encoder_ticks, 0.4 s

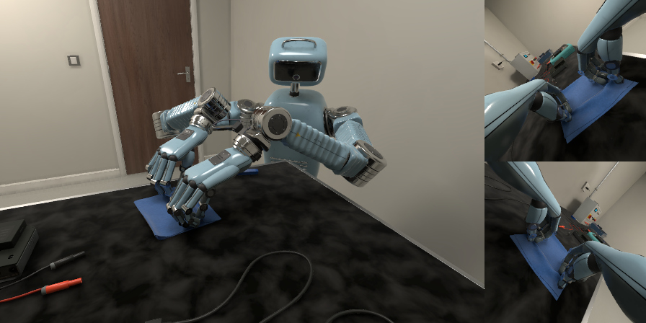R joints 85 64 -40 116 48 -102 72, 643 -175 17, 1 0 -100, 96 -28 0, 15, tips 16 73 127, 25 105 127, 7 104 127, -11 103 123, -28 106 106. L joints 94 33 -39 75 63 -71 11, 721 -75 15, 0 0 -100, -74 67 0, 1, tips 17 -84 124, 24 -99 126, 6 -103 126, -11 -102 122, -28 -105 106. Torso joints 190. Camera 1134 183 334, -86 -33 -38, -36 93 1
3011,2772,1593,3365,2589,892,2870,15,16,73,127,25,105,127,7,104,127,-11,103,123,-28,106,106,3117,2426,1609,2905,2762,1244,2179,1,17,-84,124,24,-99,126,6,-103,126,-11,-102,122,-28,-105,106,190

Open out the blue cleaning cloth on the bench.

3009,2771,1591,3364,2589,893,2869,4,16,76,126,25,97,127,6,96,127,-11,95,123,-28,98,106,3118,2425,1609,2902,2763,1243,2177,0,17,-89,121,24,-92,125,6,-96,126,-11,-95,122,-28,-98,106,190
